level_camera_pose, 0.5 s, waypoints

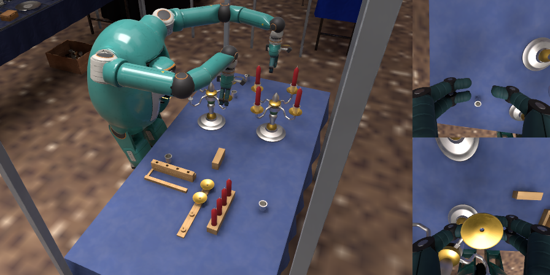R 74 929 1306, -4 100 -3, -24 -4 -97, 29, tips 0 -24 130, 12 22 131, -12 22 131. L 320 916 1564, 0 100 -1, -27 0 -96, 30, tips 0 24 129, 12 -23 130, -12 -23 130. Base. Camera 1883, -1 66 75, 100 2 0
R519732576496600497476496403029t500500500i500500500m500500500 L580729641500600499473500404030t500500500i500500500m500500500 B500500500

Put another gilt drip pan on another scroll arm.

R519733576496600497476496403028t500501500
